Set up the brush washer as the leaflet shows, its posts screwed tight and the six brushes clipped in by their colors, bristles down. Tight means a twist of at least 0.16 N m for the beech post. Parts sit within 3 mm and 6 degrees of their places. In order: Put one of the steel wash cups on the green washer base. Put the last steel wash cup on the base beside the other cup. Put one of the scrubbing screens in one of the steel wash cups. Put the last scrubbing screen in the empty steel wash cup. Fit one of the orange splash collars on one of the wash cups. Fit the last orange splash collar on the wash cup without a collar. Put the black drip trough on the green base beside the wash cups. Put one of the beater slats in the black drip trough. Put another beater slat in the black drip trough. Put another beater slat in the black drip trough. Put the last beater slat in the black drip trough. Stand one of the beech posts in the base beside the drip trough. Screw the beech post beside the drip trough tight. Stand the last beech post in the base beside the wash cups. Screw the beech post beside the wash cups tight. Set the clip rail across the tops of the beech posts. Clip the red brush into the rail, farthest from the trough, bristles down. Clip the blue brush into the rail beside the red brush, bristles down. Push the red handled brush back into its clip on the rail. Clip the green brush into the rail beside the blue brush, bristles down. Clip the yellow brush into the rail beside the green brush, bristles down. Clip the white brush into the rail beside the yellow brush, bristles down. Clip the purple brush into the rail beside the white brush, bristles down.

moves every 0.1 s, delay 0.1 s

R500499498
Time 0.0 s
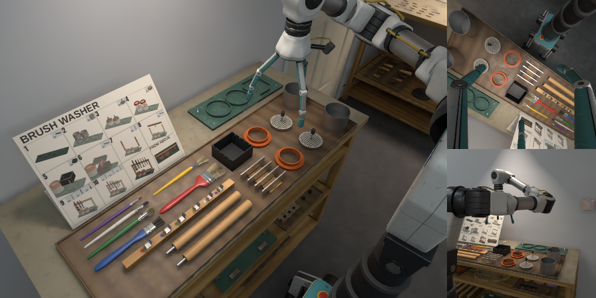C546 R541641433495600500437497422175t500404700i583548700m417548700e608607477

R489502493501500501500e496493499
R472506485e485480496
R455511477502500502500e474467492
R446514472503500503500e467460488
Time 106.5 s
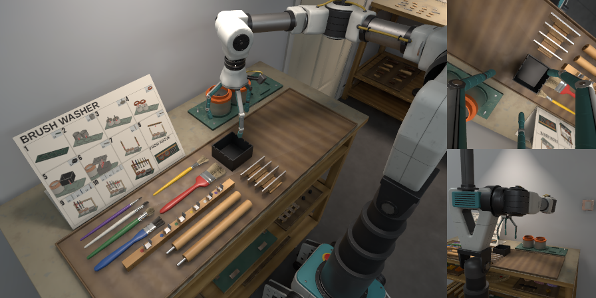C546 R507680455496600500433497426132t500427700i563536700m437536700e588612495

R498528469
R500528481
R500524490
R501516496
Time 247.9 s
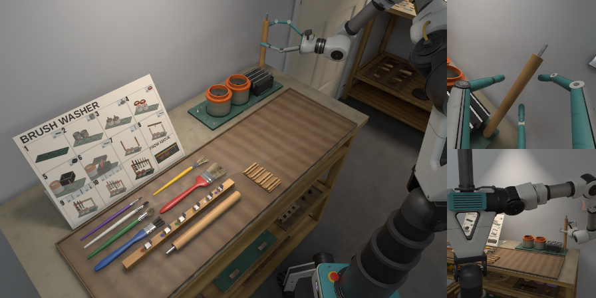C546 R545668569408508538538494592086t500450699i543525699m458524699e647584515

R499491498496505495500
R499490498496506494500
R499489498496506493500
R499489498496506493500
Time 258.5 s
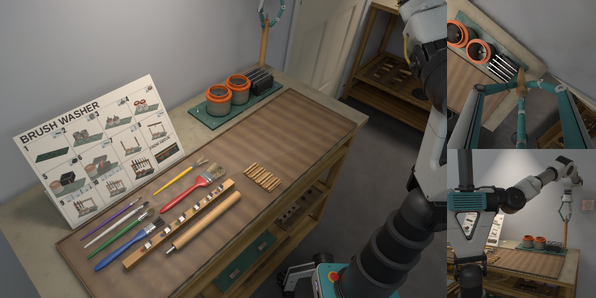C546 R544650567505600500559497581020t500483700i515508699m486508699e607558505

R501498498500520500500
R501498498500521500500
R501498498501521500500
R502498498501521500500
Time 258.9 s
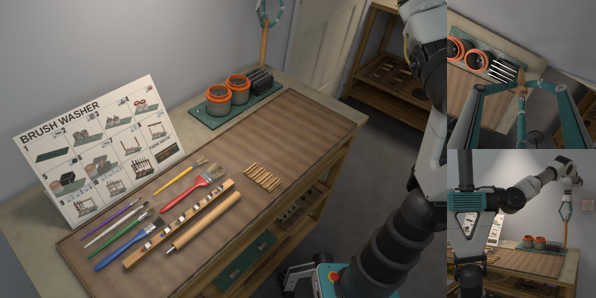C546 R544650566505600499575497566020t500483700i515508699m486508699e606557504

R502498498501521500500
R502498498500521500500
R501498498500521501500i489496497
R502498498500521501500
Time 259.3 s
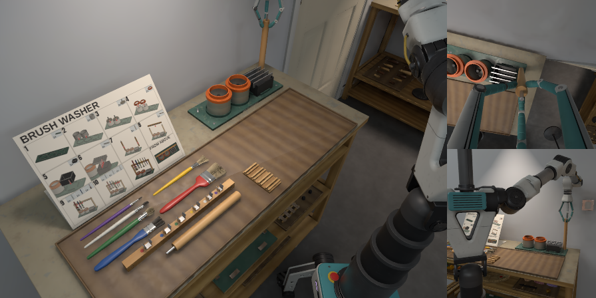C546 R544650566505600499588496547020t500483700i515508699m486508699e605556503

R502498498500521500500
R502498498500521500500
R501498498500521500500
R502498498501521500500
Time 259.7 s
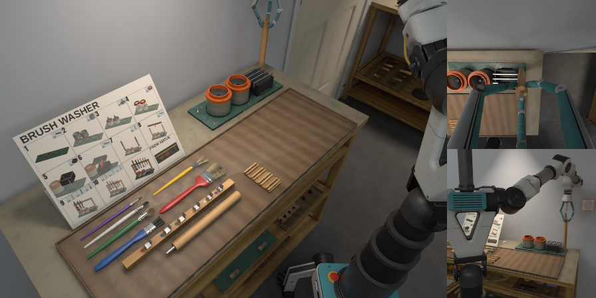C546 R543650566504600497597497525020t500484700i515509699m486508700e604555502

R502498498501521500500
R502498498500521500500
R501498498500517500500i489495496m510492496
R502498498500511500500
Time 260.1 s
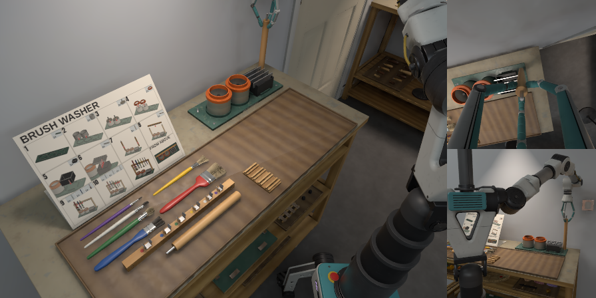C546 R543650566504600497600497502020t500483700i515509699m486508700e603554502

hold
hold
hold
hold
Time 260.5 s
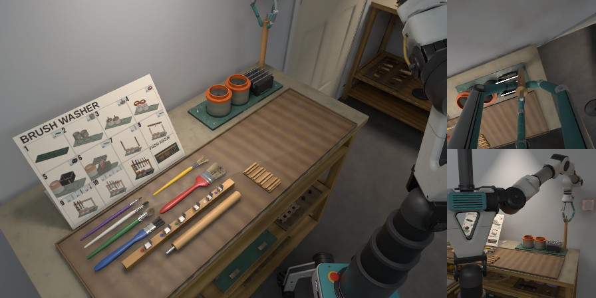C546 R543650566503600496600497493020t500483700i515509699m486508700e602554501

R501498498500509500500
R501498498500525500500
R501498498500540500500
R501498497500549500500
R501498497501552501500
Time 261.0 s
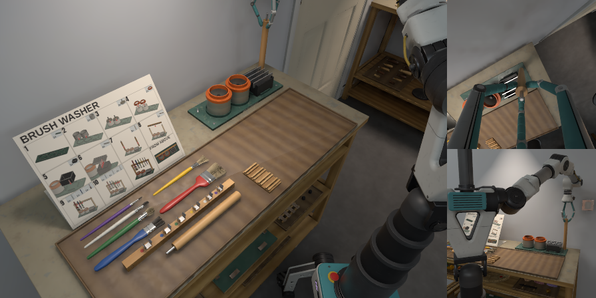C546 R542650566503600496596496473020t500483700i515509699m486508700e601553500

R502498498501553501500
R502498498501554500500
R502498498500554500500
R501498498500554500500
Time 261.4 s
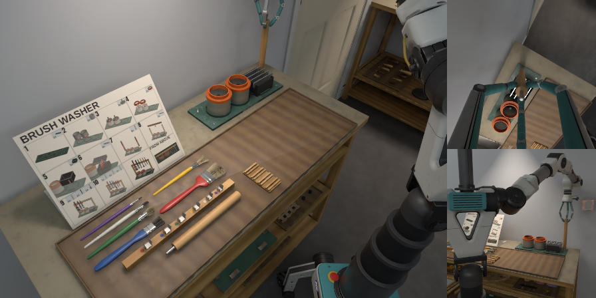C546 R541650566499600496565497424020t500483700i515509699m486508700e598551498

R501498498500554500500
R502498498500554500500
R501498498500554500500
R501498498500553500500t500510497i490494496m511493496
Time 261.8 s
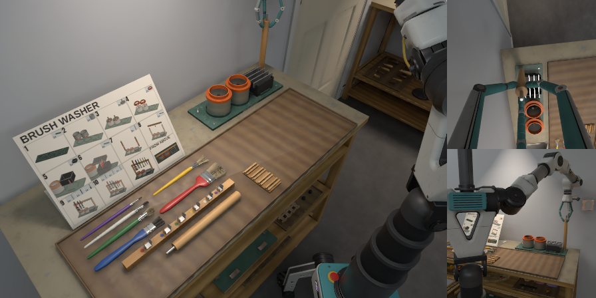C546 R540650567497600497511497401020t500483700i514509699m486508700e594550495

R501498498501553500500
R501498498501553500500
R502498498501554500500i489494496
R502498498500554501500
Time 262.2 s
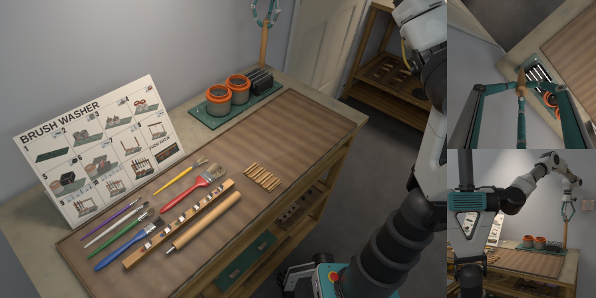C546 R540650569496600499454497411020t500483700i515509699m486508700e589549492

R502498498500554501500
R502498498500554501500
R501498498500554500500
R501499498500554500500
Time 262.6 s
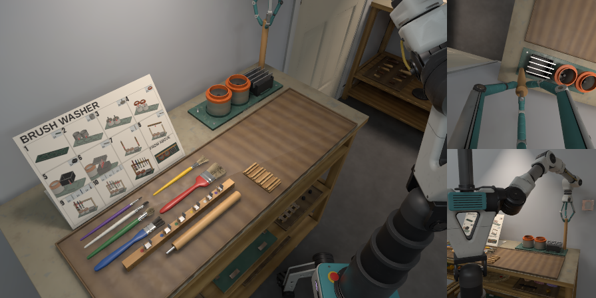C546 R541650570496600502412497452020t500484700i515509699m486508700e585549489

R501498498500553500500
R501498498500553500500
R502498498500553500500
R501498498501554500500
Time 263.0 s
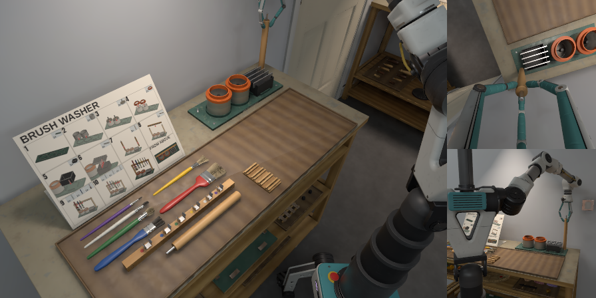C546 R542650570497600504401497510020t500484700i515509699m486508700e580550486

R501498498501554500500
R501498498501554500500
R502498498500545501500
R502498498500529501500
